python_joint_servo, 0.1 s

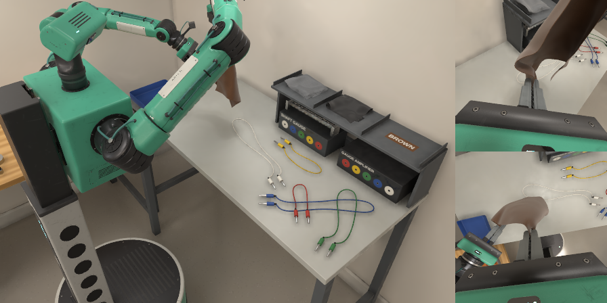R joints 127 8 -105 69 123 -92 60, 625 21 1278, 9 2 -100, -4 -100 -2, 2. L joints 110 54 -105 114 92 -37 13, 623 132 1128, 48 -60 -64, -78 -63 1, 2. Torso joints 642. Base. Camera -242 -1069 1891, 49 60 -64, 77 -63 0
right.servo_j([2.215, 0.141, -1.825, 1.201, 2.145, -1.606, 1.051])
right.gripper.move(0.002)
left.servo_j([1.916, 0.938, -1.828, 1.994, 1.598, -0.641, 0.223])
left.gripper.move(0.002)
torso.move(0.642)
base.move(0.000, 0.000, 0.000)

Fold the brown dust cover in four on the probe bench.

right.servo_j([2.202, 0.174, -1.797, 1.242, 2.119, -1.600, 0.916])
right.gripper.move(0.000)
left.servo_j([1.937, 0.925, -1.808, 1.955, 1.745, -0.732, 0.060])
left.gripper.move(0.000)
torso.move(0.641)
